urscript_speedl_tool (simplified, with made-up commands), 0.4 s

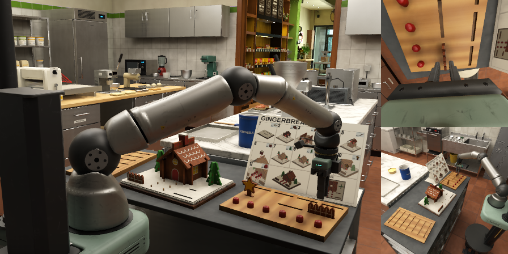R 417 434 1095, 0 100 0, 60 0 80, 22. Base. Camera 525, 0 20 98, 100 -1 0

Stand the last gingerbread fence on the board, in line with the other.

speedl(in_tool([0.000, 0.000, 0.103, 0.00, 0.00, 0.00]), a=5)
rq_move(204)
set_base([0.000, 0.000, 0.000])
